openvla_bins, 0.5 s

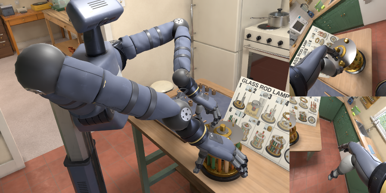R 201 196 734, 11 86 49, 99 -8 -8, 96, tips 15 -12 123, 21 106 124, 4 106 125, -13 107 122, -28 104 102. L 260 109 1122, 11 87 49, -94 -8 34, 29, tips 15 -24 125, 24 -69 125, 7 -69 126, -10 -40 66, -21 -39 59. Base. Camera 892, -11 -86 -49

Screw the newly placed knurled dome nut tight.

128 128 128 128 128 128 255 128 128 128 128 128 128 128 128 128 128 128 128 128 128 128 129 130 129 122 74 98 78 128 128 128 128 128 128 128 128 128 128 128 128 128 128 128 128 128 128
